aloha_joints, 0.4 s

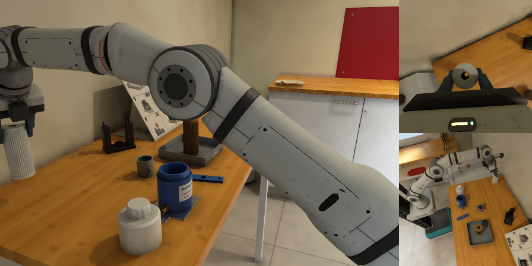R joints 8 49 40 -10 64 -158, 845 -144 171, 42 -22 -88, -46 -89 0, 51. Torso joints 405. Camera 265 350 395, 25 -91 -33, -97 -26 0
[0.138, 0.859, 0.706, -0.178, 1.110, -2.758, 0.47, 0.405]

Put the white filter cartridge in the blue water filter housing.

[0.137, 0.857, 0.691, -0.178, 1.128, -2.761, 0.38, 0.405]
